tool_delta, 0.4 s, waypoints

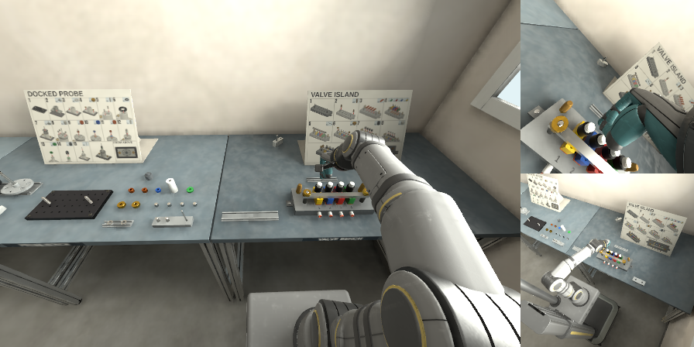R 198 424 426, 0 100 0, -2 0 100, 0, tips 19 37 69, 15 40 104, 5 36 63. Base. Camera 550, 0 69 72, 100 0 0

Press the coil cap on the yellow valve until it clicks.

R499500522t499500499i499500500m500500499 B500500500
